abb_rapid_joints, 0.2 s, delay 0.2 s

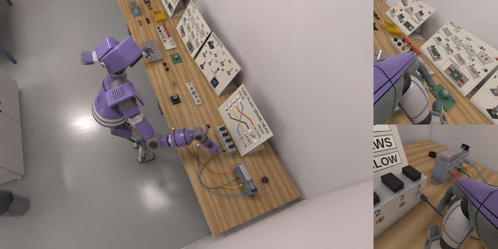R joints 30 36 15 87 12 -75 60, 496 -537 71, 30 13 -95, 35 -94 -2, 16, tips 17 25 106, 17 69 107, 6 44 74, -10 40 66. L joints -39 38 26 139 -13 -31 134, 346 355 146, 80 -41 -44, -46 -89 -2, 16, tips 17 -25 106, 17 -69 108, 6 -43 74, -10 -40 66. Torso joints 498. Base. Camera 85 -970 1514, 18 41 -89, 93 -37 2
T_ROB_R: MoveAbsJ [30.2,36.4,15.1,87.3,11.7,-75.3,60.4], vmax, fine, tool0;
T_ROB_R: g_MoveTo 16.2;
T_ROB_R: Set_thumb [17.1,25.2,106.3];
T_ROB_R: Set_index [17.3,69.1,107.3];
T_ROB_R: Set_middle [6.3,43.9,73.9];
T_ROB_R: Set_ring [-10.0,40.1,65.5];
T_ROB_L: MoveAbsJ [-39.1,37.6,25.6,138.8,-13.3,-30.5,133.5], vmax, fine, tool0;
T_ROB_L: g_MoveTo 16.1;
T_ROB_L: Set_thumb [17.0,-25.2,106.4];
T_ROB_L: Set_index [17.3,-69.1,108.0];
T_ROB_L: Set_middle [6.1,-43.5,74.4];
T_ROB_L: Set_ring [-9.8,-40.5,65.8];
Set_torso [498.5];
Set_base [0.0,0.0,0.0];

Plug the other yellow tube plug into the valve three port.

T_ROB_R: MoveAbsJ [11.8,39.4,25.2,100.9,36.6,-69.8,39.9], vmax, fine, tool0;
T_ROB_R: g_MoveTo 16.4;
T_ROB_R: Set_thumb [17.2,25.3,107.1];
T_ROB_R: Set_middle [6.3,43.9,74.2];
T_ROB_R: Set_ring [-10.0,40.3,64.9];
T_ROB_L: MoveAbsJ [-39.1,37.6,25.5,138.8,-13.3,-30.6,133.5], vmax, fine, tool0;
T_ROB_L: g_MoveTo 16.2;
T_ROB_L: Set_thumb [17.0,-24.6,106.4];
T_ROB_L: Set_index [18.1,-69.1,108.1];
T_ROB_L: Set_middle [6.1,-43.9,73.7];
T_ROB_L: Set_ring [-9.8,-40.4,65.9];
Set_base [0.1,0.0,0.0];
